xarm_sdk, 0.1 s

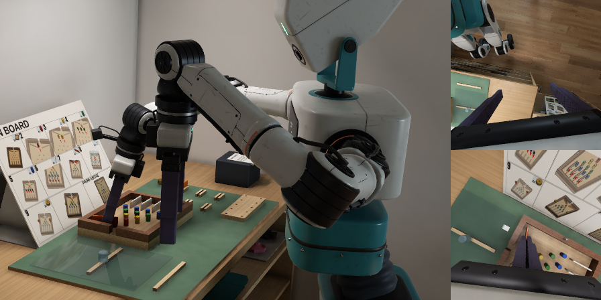R 554 -218 59, 26 0 -97, -1 -100 0, 3. L 359 361 289, 0 0 -100, 0 100 0, 128. Base. Camera 280 1494 733, 0 -96 -27, -100 -2 7
right.set_servo_cartesian([553.7, -217.8, 59.0, 180.0, -14.8, -0.4])
right.set_gripper_position(18)
left.set_servo_cartesian([359.0, 361.2, 288.7, -180.0, 0.0, -179.9])
left.set_gripper_position(850)
base.move(0.0, 0.0, 0.0)

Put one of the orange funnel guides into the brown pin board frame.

right.set_servo_cartesian([554.6, -217.2, 52.9, 180.0, -14.9, -0.4])
right.set_gripper_position(0)
left.set_servo_cartesian([358.9, 361.2, 288.8, -180.0, 0.0, -179.9])
base.move(-0.2, 0.0, 0.0)
